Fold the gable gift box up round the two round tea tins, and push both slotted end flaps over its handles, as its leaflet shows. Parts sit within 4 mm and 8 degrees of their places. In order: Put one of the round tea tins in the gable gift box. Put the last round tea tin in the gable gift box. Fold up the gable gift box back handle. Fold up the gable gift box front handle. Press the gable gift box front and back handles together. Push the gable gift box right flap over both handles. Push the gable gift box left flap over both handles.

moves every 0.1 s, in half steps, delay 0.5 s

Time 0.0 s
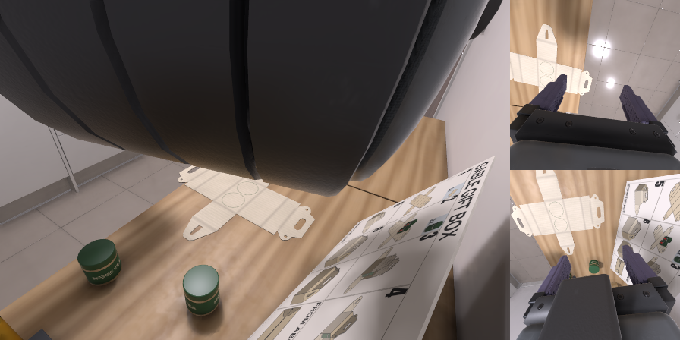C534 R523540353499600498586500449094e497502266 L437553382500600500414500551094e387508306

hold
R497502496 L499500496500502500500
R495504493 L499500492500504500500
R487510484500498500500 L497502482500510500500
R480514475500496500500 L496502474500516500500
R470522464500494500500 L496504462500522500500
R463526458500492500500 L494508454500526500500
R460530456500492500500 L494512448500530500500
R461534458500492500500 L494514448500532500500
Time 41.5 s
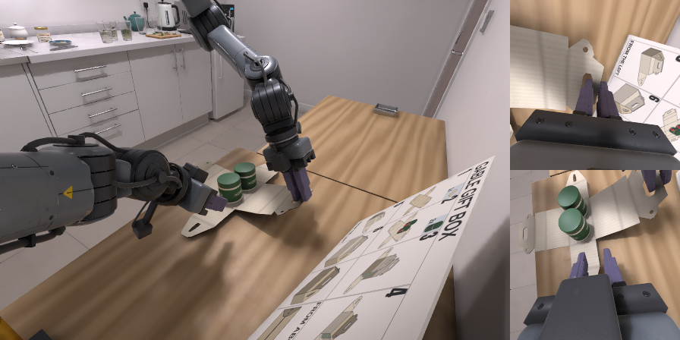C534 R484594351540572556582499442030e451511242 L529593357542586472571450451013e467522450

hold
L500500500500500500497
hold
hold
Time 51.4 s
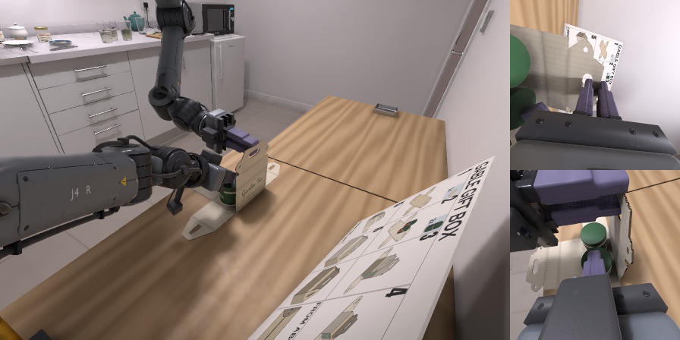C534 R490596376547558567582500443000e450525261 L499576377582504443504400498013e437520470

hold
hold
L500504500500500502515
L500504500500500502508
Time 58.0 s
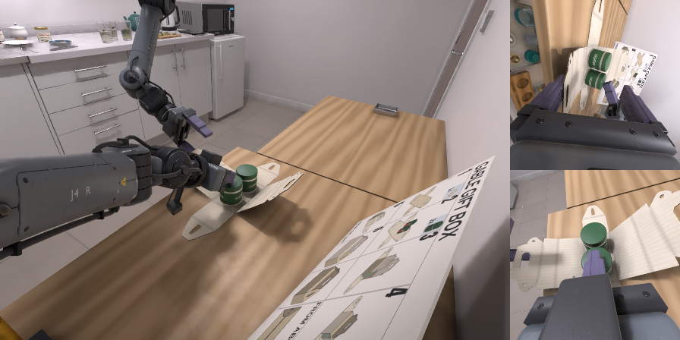C534 R490596376547558567582500443000e450525261 L466593406575543449536410476094e422505487

L520476487508500513500
L522478484508502513500
L521480482508500511500
L521482482508500511500
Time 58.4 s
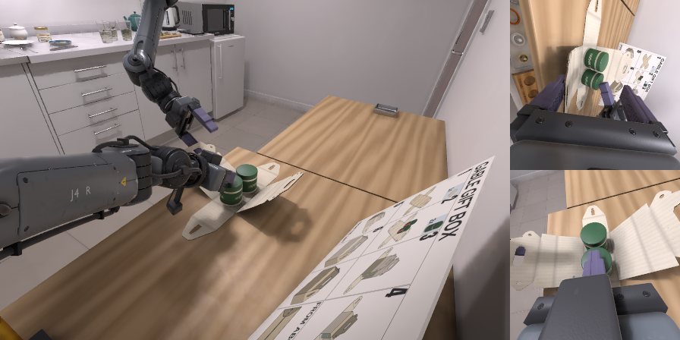C534 R490596376547558567582500443000e450525261 L470586404570554453544416470094e424500491

L523482482506500511500
L524482484508500511500
L523484482508500513500
L525484482508500513500
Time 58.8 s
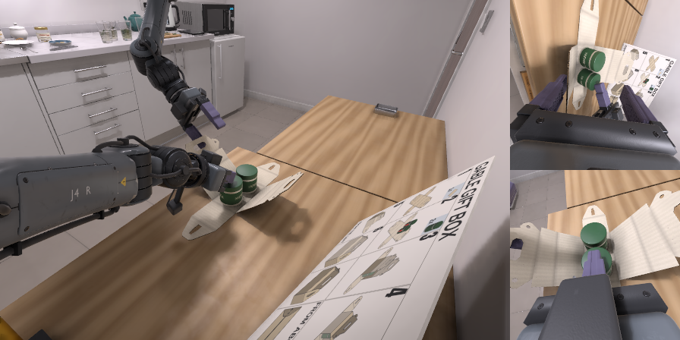C534 R490596376547558567582500443000e450525261 L474582401565562456551421465094e426497493

L527486481508500513500
L527490481508500513500
L529492481506500511500
L527492481508500511500e541506491
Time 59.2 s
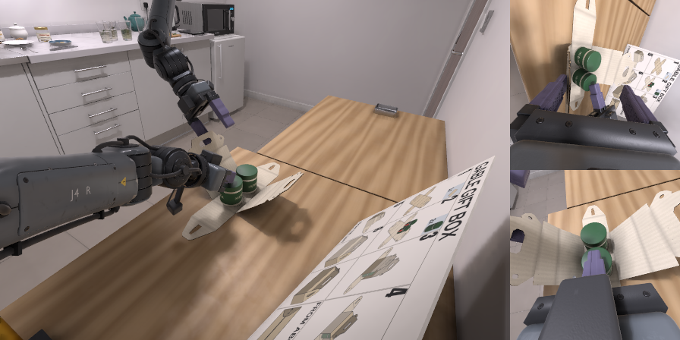C534 R490596376547558567582500443000e450525261 L479578397559570460558429460094e430498493

L527494481508500513500
L527496481508500513500
L529498479508500513500
L529500479508500513500
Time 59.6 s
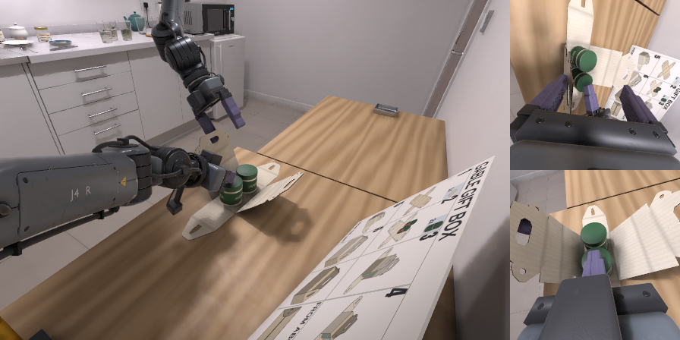C534 R490596376547558567582500443000e450525261 L486576393552577464564437457094e436499492

L529504481508500511500
L525506482508500511500
L521506482506502511500
L518504487506500509500
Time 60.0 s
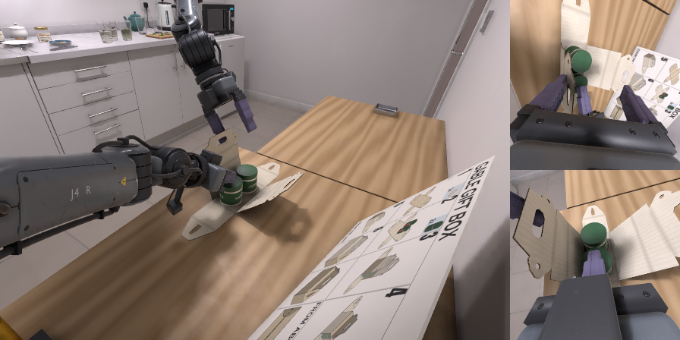C534 R490596376547558567582500443000e450525261 L492575389545584470570446453094e446501489

L511504492505500505500
L505502493503500504500
hold
hold
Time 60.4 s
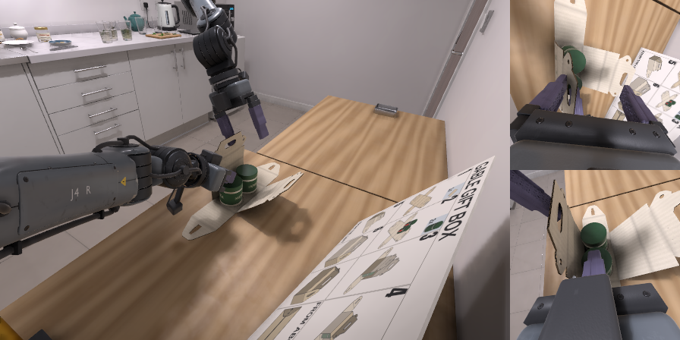C534 R490596376547558567582500443000e450525261 L498575385538589474573454450094e454506482

hold
hold
hold
L500500498
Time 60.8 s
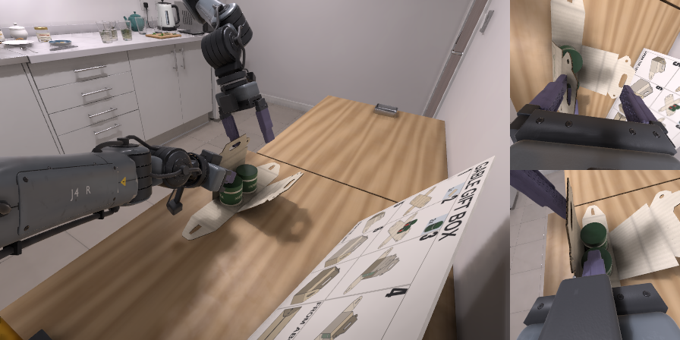C534 R490596376547558567582500443000e450525261 L500576383535591477575458449094e457509478

hold
L500502498
hold
L498500498
hold
L498500500
L495498505498500498500
L489498508497500496500
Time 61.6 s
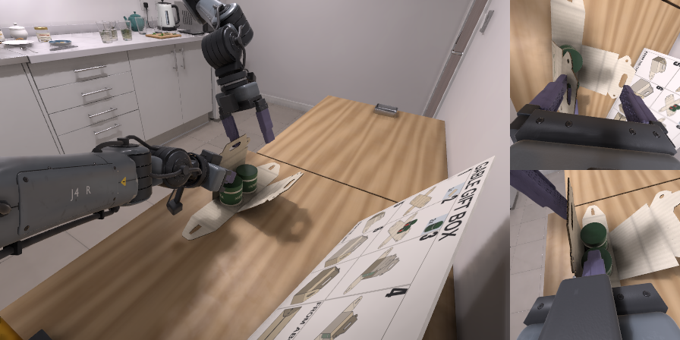C534 R490596376547558567582500443000e450525261 L500576383535591477575458449094e457509478

L482498511495500493500
L476496512492502489500
L471496519492502487500
L467498522490500486500
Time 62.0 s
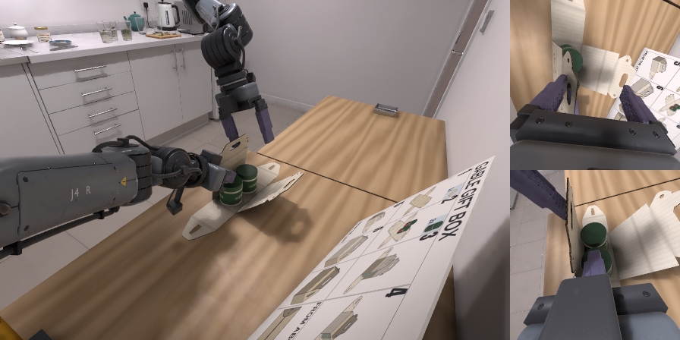C534 R490596376547558567582500443000e450525261 L499575383536590476575457450094e456508479

L464500526490498486500
L464502526489498484500
L466506526489500484500
L468508526489500484500
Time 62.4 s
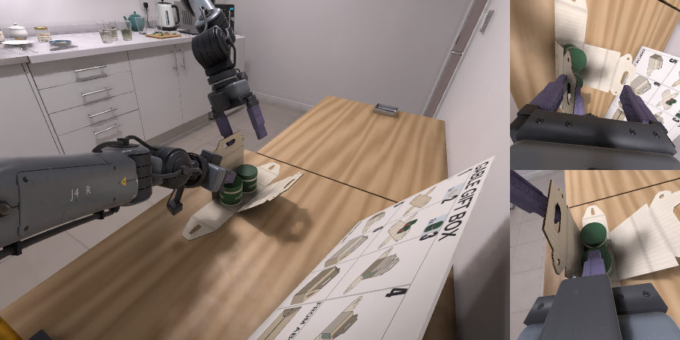C534 R490596376547558567582500443000e450525261 L494575386541586471571450451094e450503486

L470510525489498484500
L471510521491500485500
L474510516492500489500
R497508494 L482508513495500493500
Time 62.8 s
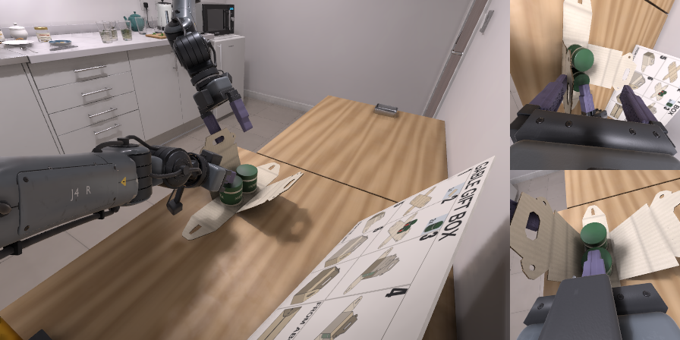C534 R490596376547558567582500443000e450525261 L486576392551579465565438456094e439499492

R494504491 L489506508497500494500
R491498485
R489492480 L498502500
R488484474
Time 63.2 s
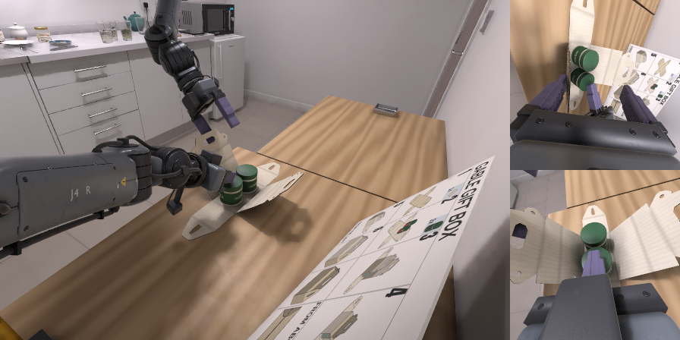C534 R490596376547558567582500443000e450525261 L480578397559570460558429460094e432497494

R485484468500500502500
R488488462503500506500
R496492452505500507500
R508494448508500509500
